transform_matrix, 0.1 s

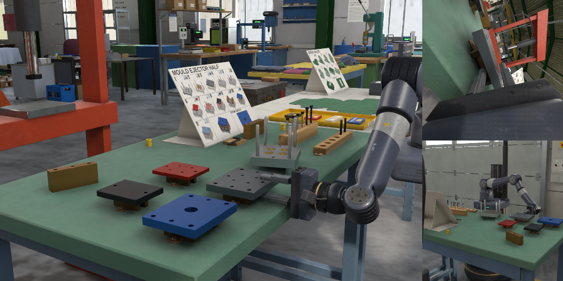R 366 578 887, 100 -3 0, 0 0 100, 34. Base. Camera -66 1542 1252, 50 -83 -23, -86 -51 -1
matrix: 0.026 0.000 1.000 0.366 1.000 -0.001 -0.026 0.578 0.001 1.000 0.000 0.887; gripper: 0.034
base: 0.000 0.000 0.000

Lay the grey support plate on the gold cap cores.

matrix: 0.026 0.000 1.000 0.367 1.000 -0.001 -0.026 0.578 0.001 1.000 0.000 0.887; gripper: 0.009
